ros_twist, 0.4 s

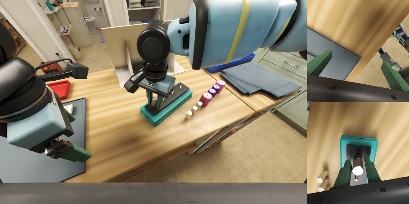R 460 -6 85, 0 -1 -100, 52 85 -1, 29. L 307 184 146, 0 0 -100, -75 -66 0, 110. Base. Head 0 51. Camera 215 0 384, 63 0 -77, 0 -100 0

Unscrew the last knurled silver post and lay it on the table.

right_twist: {linear: {x: 0.001, y: 0.000, z: 0.000}, angular: {x: 0.00, y: 0.00, z: -1.07}}
right_gripper: {position: 0.029}
left_twist: {linear: {x: 0.000, y: 0.000, z: 0.000}, angular: {x: 0.00, y: 0.00, z: 0.00}}
left_gripper: {position: 0.110}
cmd_vel: {linear: {x: 0.000, y: 0.000}, angular: {z: 0.000}}
head: {pan: 0.00, tilt: 0.00}
